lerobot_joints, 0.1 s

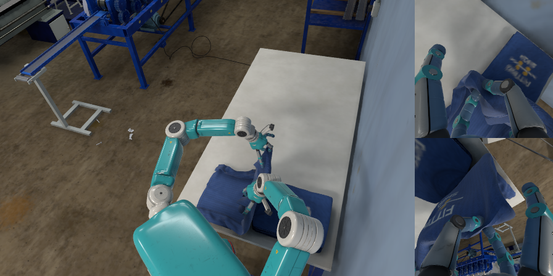R joints 140 23 -117 96 -14 36 111, 359 106 299, -4 41 -91, -52 77 37, 1, tips 0 -9 121, 75 0 122, 0 6 119, -75 0 122. L joints 81 65 -62 95 -93 67 -15, 586 242 300, 47 -27 -84, 33 -83 45, 2, tips 0 5 121, 76 0 122, 0 -10 120, -85 0 118. Torso joints 465. Base. Camera -86 -413 1425, 33 59 -74, 81 -58 -11
{"right_j1.pos": 139.6, "right_j2.pos": 22.8, "right_j3.pos": -116.6, "right_j4.pos": 95.7, "right_j5.pos": -14.2, "right_j6.pos": 36.1, "right_j7.pos": 111.3, "right_grip.pos": 1, "right_thumb_x.pos": 0.0, "right_thumb_y.pos": -8.6, "right_thumb_z.pos": 121.4, "right_index_x.pos": 75.3, "right_index_y.pos": 0.0, "right_index_z.pos": 121.6, "right_middle_x.pos": 0.0, "right_middle_y.pos": 6.1, "right_middle_z.pos": 119.5, "right_ring_x.pos": -75.2, "right_ring_y.pos": 0.0, "right_ring_z.pos": 122.0, "left_j1.pos": 80.9, "left_j2.pos": 65.4, "left_j3.pos": -62.5, "left_j4.pos": 94.9, "left_j5.pos": -93.3, "left_j6.pos": 66.8, "left_j7.pos": -15.0, "left_grip.pos": 1, "left_thumb_x.pos": 0.0, "left_thumb_y.pos": 5.3, "left_thumb_z.pos": 121.4, "left_index_x.pos": 75.5, "left_index_y.pos": 0.0, "left_index_z.pos": 121.7, "left_middle_x.pos": 0.0, "left_middle_y.pos": -9.8, "left_middle_z.pos": 120.4, "left_ring_x.pos": -84.8, "left_ring_y.pos": 0.0, "left_ring_z.pos": 117.7, "t1.pos": 465.1, "forward.pos": 0.0, "left.pos": 0.0, "turn_left.pos": 0.0}

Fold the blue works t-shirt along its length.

{"right_j1.pos": 139.1, "right_j2.pos": 23.2, "right_j3.pos": -117.5, "right_j4.pos": 96.1, "right_j5.pos": -14.8, "right_j6.pos": 36.0, "right_j7.pos": 110.7, "right_grip.pos": 0, "right_thumb_x.pos": 0.0, "right_thumb_y.pos": 5.2, "right_thumb_z.pos": 112.1, "right_index_x.pos": 76.0, "right_index_y.pos": 0.0, "right_index_z.pos": 121.7, "right_middle_x.pos": 0.0, "right_middle_y.pos": -11.0, "right_middle_z.pos": 107.6, "right_ring_x.pos": -75.4, "right_ring_y.pos": 0.0, "right_ring_z.pos": 121.7, "left_j1.pos": 81.1, "left_j2.pos": 63.7, "left_j3.pos": -62.9, "left_j4.pos": 93.8, "left_j5.pos": -94.1, "left_j6.pos": 66.6, "left_j7.pos": -14.6, "left_grip.pos": 0, "left_thumb_x.pos": 0.0, "left_thumb_y.pos": -8.7, "left_thumb_z.pos": 112.2, "left_index_x.pos": 75.6, "left_index_y.pos": 0.0, "left_index_z.pos": 121.6, "left_middle_x.pos": 0.0, "left_middle_y.pos": 9.0, "left_middle_z.pos": 108.2, "left_ring_x.pos": -84.9, "left_ring_y.pos": 0.0, "left_ring_z.pos": 117.7, "t1.pos": 465.1, "forward.pos": -0.1, "left.pos": 0.0, "turn_left.pos": 0.0}
